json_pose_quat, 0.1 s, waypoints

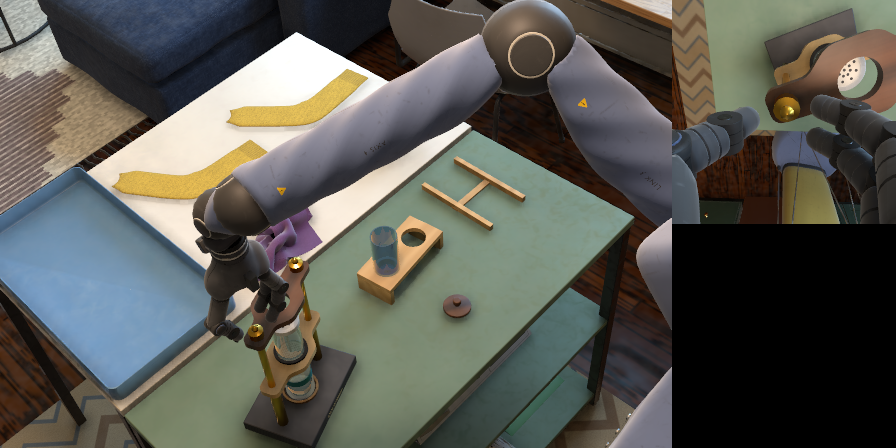R 678 330 363, 1 0 -100, 15 -99 0, 41, tips 0 -32 177, 15 31 178, -15 31 178. Camera -234 614 1576, 60 -31 -73, -56 -82 -11
{"arm": {"position": [0.678, 0.330, 0.363], "rotation": [0.002, -0.997, -0.076, -0.003], "gripper": 0.041, "thumb": [0.000, -0.032, 0.177], "index": [0.015, 0.031, 0.178], "middle": [-0.015, 0.031, 0.178]}}

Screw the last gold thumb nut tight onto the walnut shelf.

{"arm": {"position": [0.677, 0.330, 0.360], "rotation": [0.002, -0.981, -0.196, -0.003], "thumb": [0.000, -0.032, 0.176], "middle": [-0.015, 0.032, 0.178]}}
